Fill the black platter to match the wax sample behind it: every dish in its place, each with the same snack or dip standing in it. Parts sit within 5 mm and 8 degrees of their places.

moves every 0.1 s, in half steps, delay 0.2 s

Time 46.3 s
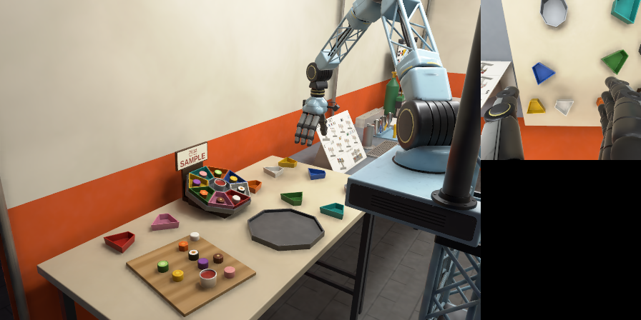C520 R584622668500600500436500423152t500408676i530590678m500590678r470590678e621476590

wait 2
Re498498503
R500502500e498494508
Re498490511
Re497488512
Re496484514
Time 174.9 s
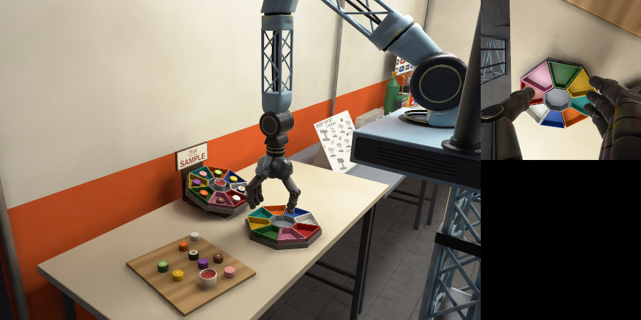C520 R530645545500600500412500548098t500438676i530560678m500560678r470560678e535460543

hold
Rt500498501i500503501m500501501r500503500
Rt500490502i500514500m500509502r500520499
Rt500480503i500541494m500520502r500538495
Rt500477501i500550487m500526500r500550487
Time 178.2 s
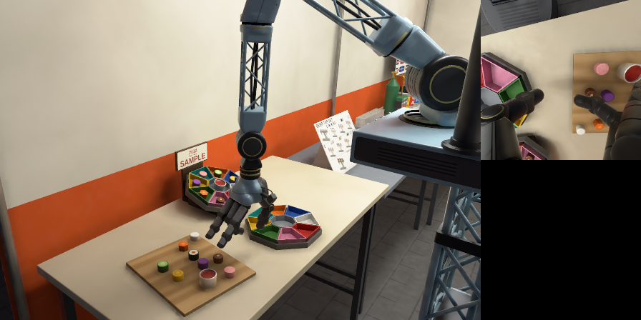C520 R509652513501600500423501436051t500459667i530625657m500533660r470623658e522467513

R478504466499464502500t500501498
R477504468499464502500t500502498
R480504467500466500500t500502501m500499500
R480504467500466500500i500499501m500496499r500500499
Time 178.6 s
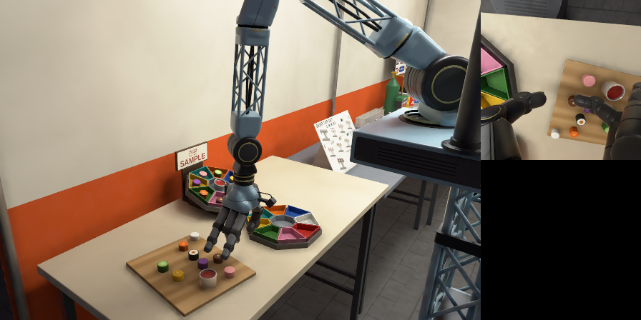C520 R503653504500600500446500416045t500464658i530625657m500532660r470623658e521470506

R480506467500466500500t500500501i500499500m500499500r500501499
R482508468500466500500m500499500
R480508467499466502500t500501499i500501499m500502500
R481506470499466502500i500505496r500504496
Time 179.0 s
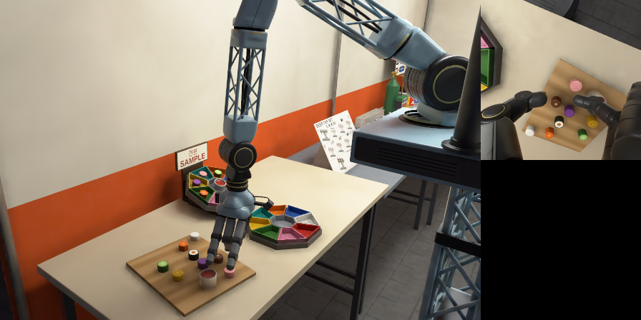C520 R499655497501600501470501405043t500464659i530621660m500530660r470621660e519472502

R480504474500470500500i500505496
R485502479500478500500
R492504486500486500500r500505496
R498502492500492500500
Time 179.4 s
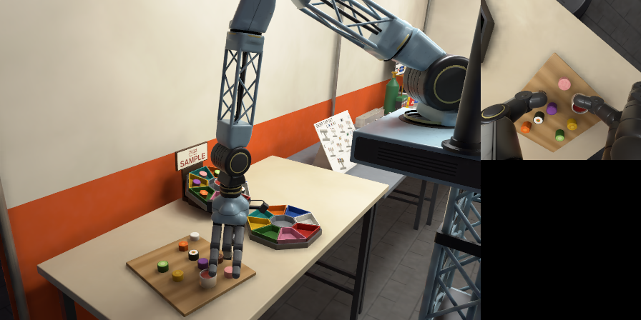C520 R495656491500600500492500400044t500465658i530625657m500532660r470621660e518473500

R499500497r500503497
hold
hold
hold
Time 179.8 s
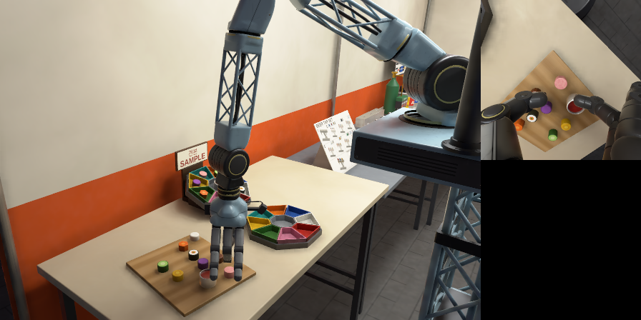C520 R494656490500600500496501400044t500465658i530623658m500532660r470625657e518474499

Rt500499503m500502503
Rt500489511m500515512
Rt500465520m500536519
Rt500451516m500544516
Rt500459508m500538507
hold
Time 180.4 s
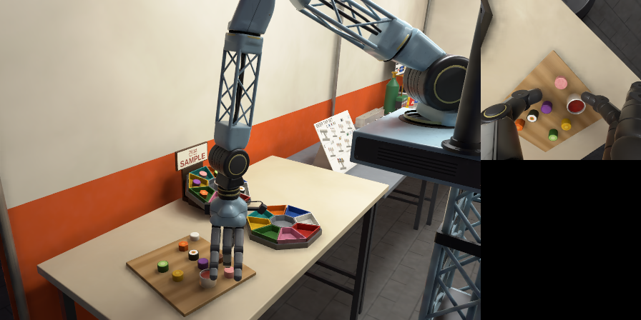C520 R494656490500600500496500400105t500437677i530623658m500565679r470625657e518474499

Rt500489498m500513498
R500500500t500494499
hold
Rt500497499
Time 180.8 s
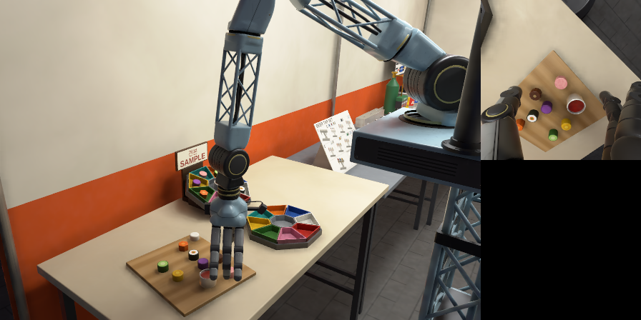C520 R494656490500600500496500400152t500412677i530623658m500589678r470625657e518474499

Rt500501499m500496500
R502502501t500505499m500493500
R502504501t500508499m500490500
R500506500t500510499m500490499
R500510500t500510500m500490500
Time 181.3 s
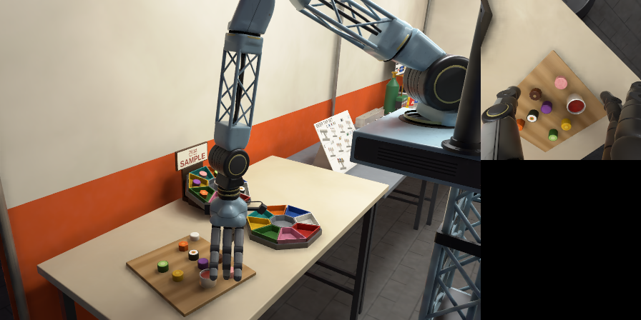C520 R494656490500600500496501400151t500412677i530623658m500586678r470625657e518474499

R500512500497500501500t500508500m500490500
R501512498t500507500m500489500
R503510499t500506500m500488500
R503512499t500506500m500489500
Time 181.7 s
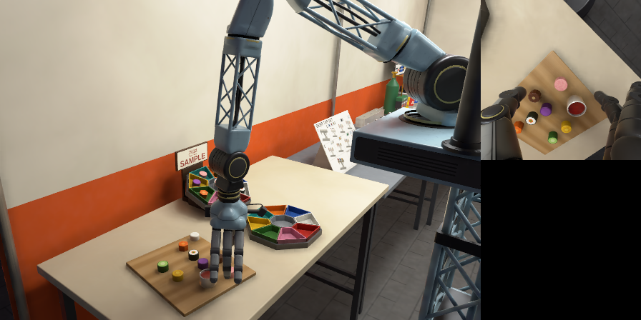C520 R494659490500600499496499400125t500424676i530623658m500572678r470625657e517477500

R502514501t500507500m500489500
R501514503t500508499m500489500
R501512503t500508499m500488500
R500512500497500501500t500509500m500488500
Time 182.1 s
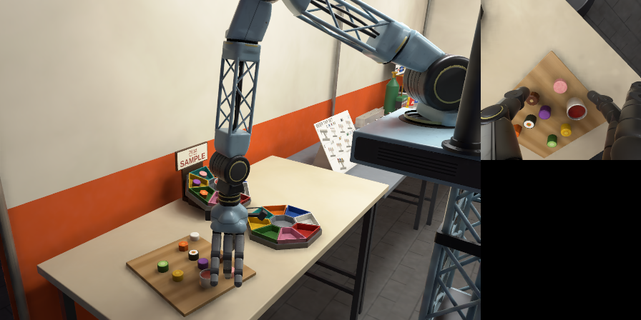C520 R495662490500600499496499400104t500431676i530623658m500558678r470625657e515479499

R499512497t500509500m500488500
R498512499t500509500m500488500
R499512497t500509500m500489500
R501514498t500509500m500495500
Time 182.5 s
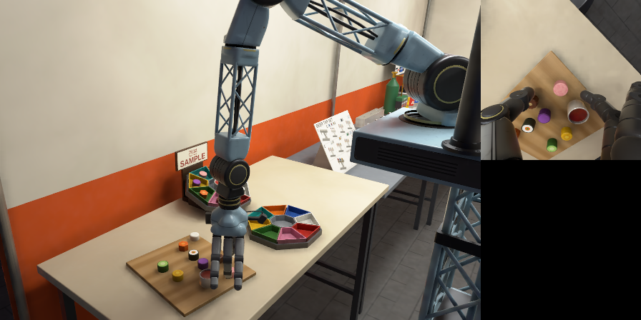C520 R495664490500600498496498400080t500440676i530623658m500544678r470625657e514482500

R502514501t500510500m500495500
R501514503t500511500
R501512503498500499500t500512500
R502508501t500507500m500499500
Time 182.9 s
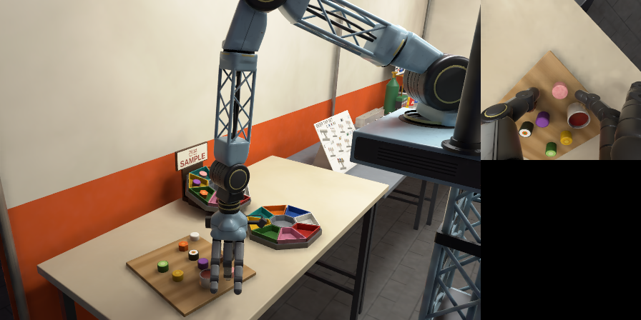C520 R494667490500600498496498400062t500450676i530623658m500536678r470625657e513485499

R500504500t500502500i500500499m500494499r500498502
R500502500t500501500i500501499m500500499r500500501
Rt500504500i500502498m500501500
Rt500504499i500503497m500498499
